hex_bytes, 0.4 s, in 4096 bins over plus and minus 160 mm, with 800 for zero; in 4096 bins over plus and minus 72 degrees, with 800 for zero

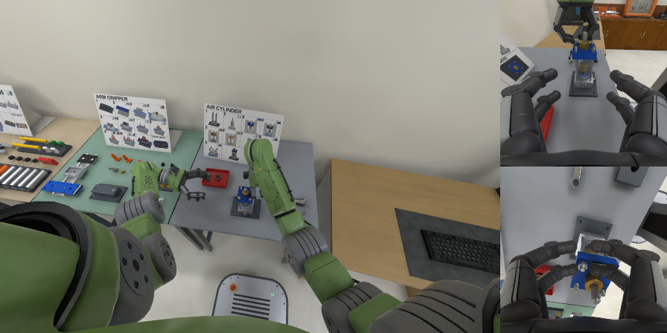R 27 695 379, 0 100 0, 11 0 -99, 15, tips 18 -15 131, 18 15 131, -18 16 130, -18 -16 131. L -192 683 387, 96 26 -14, -14 0 -99, 72, tips 18 44 147, 18 -44 147, -18 -43 147, -18 44 146. Base. Camera 843, 0 81 59, 100 0 0

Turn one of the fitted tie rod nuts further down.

7E679E7FE80380554CE168008008008008008008008008008008128018008008008008008006DF800800800800800800800800800800800800800800800
